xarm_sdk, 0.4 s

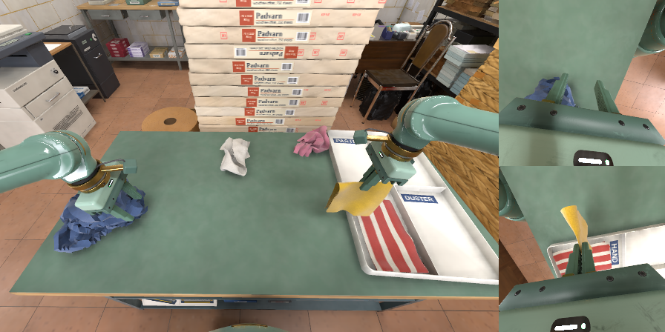R 439 -298 1033, 0 14 -99, 100 -5 0, 3. L 391 305 1001, 8 -18 -98, -100 0 -8, 50. Base. Head 0 48. Camera 118 4 1459, 67 0 -74, 0 -100 0
right.set_servo_cartesian([439.0, -298.5, 1032.6, -179.9, -7.9, 87.4])
right.set_gripper_position(25)
left.set_servo_cartesian([391.2, 305.3, 1001.1, -175.4, -10.4, -90.9])
left.set_gripper_position(390)
base.move(0.0, 0.0, 0.0)
head.move(0.1, 47.9)

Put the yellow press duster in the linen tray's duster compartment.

right.set_servo_cartesian([439.0, -301.1, 1031.8, -179.8, -8.2, 87.4])
right.set_gripper_position(17)
left.set_servo_cartesian([391.2, 302.6, 1001.9, -175.4, -10.2, -90.9])
base.move(0.0, -70.4, 0.0)
head.move(0.0, 47.9)
